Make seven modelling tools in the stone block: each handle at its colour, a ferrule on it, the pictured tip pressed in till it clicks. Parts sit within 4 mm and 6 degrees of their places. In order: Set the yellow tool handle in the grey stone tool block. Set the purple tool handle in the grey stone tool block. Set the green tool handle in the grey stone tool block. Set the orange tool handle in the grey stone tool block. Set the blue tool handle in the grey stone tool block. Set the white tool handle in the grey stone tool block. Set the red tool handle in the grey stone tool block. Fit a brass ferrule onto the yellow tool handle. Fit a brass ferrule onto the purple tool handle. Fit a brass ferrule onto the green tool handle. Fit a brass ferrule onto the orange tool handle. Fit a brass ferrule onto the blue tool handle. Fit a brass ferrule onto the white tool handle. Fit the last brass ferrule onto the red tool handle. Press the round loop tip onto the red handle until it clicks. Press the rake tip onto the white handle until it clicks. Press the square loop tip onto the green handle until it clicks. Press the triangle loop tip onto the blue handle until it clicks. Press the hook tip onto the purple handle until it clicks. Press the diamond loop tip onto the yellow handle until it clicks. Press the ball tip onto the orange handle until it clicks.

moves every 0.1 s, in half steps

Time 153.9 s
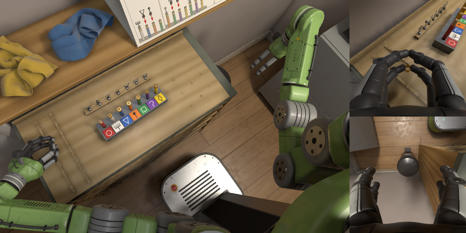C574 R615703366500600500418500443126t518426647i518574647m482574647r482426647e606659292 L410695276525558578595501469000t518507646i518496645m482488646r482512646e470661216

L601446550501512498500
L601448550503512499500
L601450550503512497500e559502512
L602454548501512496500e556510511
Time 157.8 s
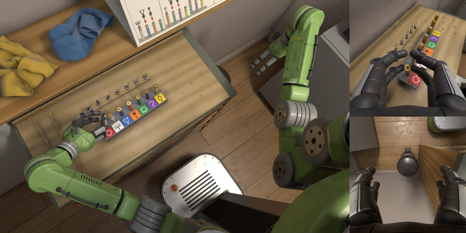C574 R615703367500600500418500443126t518426647i518574647m482574647r482426647e606659292 L449688295535557574590500457008t518513646i518489646m482486646r482515646e496670219

Lm500495501r500504501
Lm500497500r500502500
Lm500499500
L501496498
L501484498
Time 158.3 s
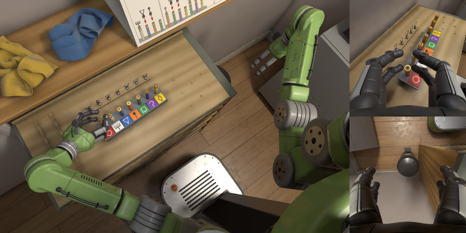C574 R615703367500600500418500443126t518426647i518574647m482574647r482426647e606659292 L449688295535557574590500457017t518517646i518484646m482483646r482517646e496670219

L501472504500502500500
L511470536503506497500
L521480573506510496500
L529496599506514496500
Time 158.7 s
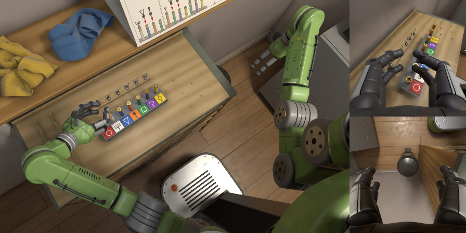C574 R615703366500600500418500443126t518426647i518574647m482574647r482426647e606659292 L451683303539555573588499453017t518517646i518484646m482483646r482517646e493667223

L536508612503516497500
L544522612500518500500
L552530607499518504500
L566538597492520510500
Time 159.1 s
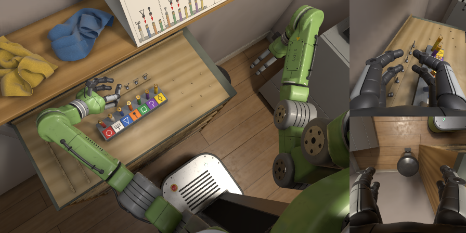C574 R615703367500600500418500443126t518426647i518574647m482574647r482426647e606659292 L460687326550555567581498442017t518517646i518484646m482483646r482517646e488666236

L576542585487520514500
L582546570483520518500
L580548557483516518500
L561542538489512513500
